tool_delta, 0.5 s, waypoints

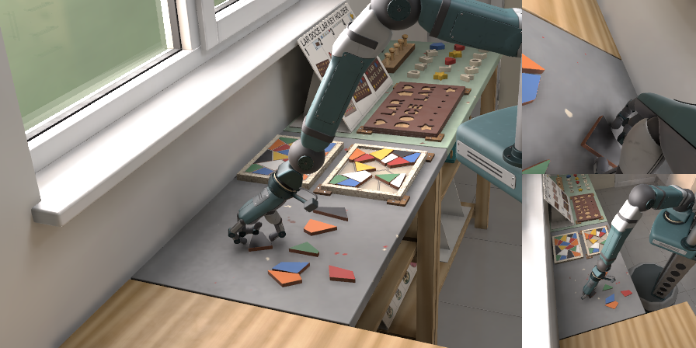R -75 865 1422, -3 98 19, -99 0 -14, 30, tips 16 16 107, 16 78 107, 6 44 75. Base. Camera 866, -4 44 90, 100 8 0

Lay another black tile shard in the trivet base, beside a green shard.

R500500505500500500499t500500500i500500500m500500500 B500500500
